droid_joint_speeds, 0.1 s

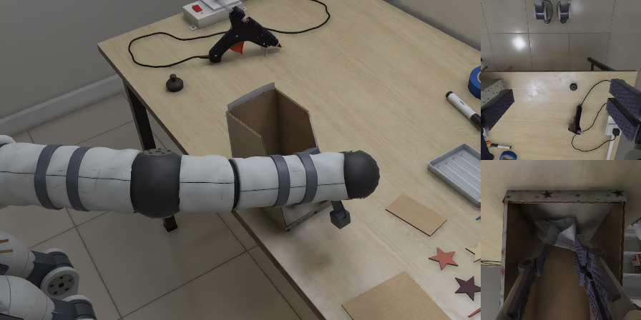R joints 117 47 57 37 -17 -90 -114, 511 -332 46, 0 75 -66, -100 -3 -4, 38. L joints 169 15 80 72 -39 -111 63, 339 59 380, 0 0 -100, 0 100 0, 120. Torso joints 372. Camera 131 -944 760, 32 67 -67, 86 -51 -10

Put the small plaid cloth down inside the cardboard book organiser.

[0.37, 0.10, -0.12, 0.03, -0.20, -0.04, 0.14, 0.68, 0.00, 0.00, 0.00, 0.00, 0.00, 0.00, 0.00, 0.00, 0.000]
